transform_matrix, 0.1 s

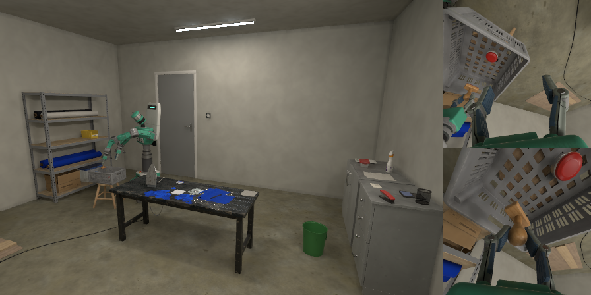R 616 -114 594, 32 -12 -94, 34 94 -1, 26. L 506 163 712, 34 -7 -94, 18 98 0, 85. Base. Camera 1425 3548 1512, -62 -76 -19, -77 63 1
right matrix: -0.886 0.337 0.319 0.616 0.314 0.941 -0.123 -0.114 -0.342 -0.009 -0.940 0.594; gripper: 0.026
left matrix: -0.924 0.177 0.340 0.506 0.164 0.984 -0.066 0.163 -0.346 -0.005 -0.938 0.712; gripper: 0.085
base: 0.000 0.000 0.000

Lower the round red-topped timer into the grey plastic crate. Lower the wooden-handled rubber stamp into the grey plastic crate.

right matrix: -0.881 0.347 0.322 0.618 0.325 0.938 -0.121 -0.111 -0.344 -0.002 -0.939 0.541; gripper: 0.000
left matrix: -0.925 0.177 0.335 0.505 0.166 0.984 -0.062 0.166 -0.341 -0.002 -0.940 0.714
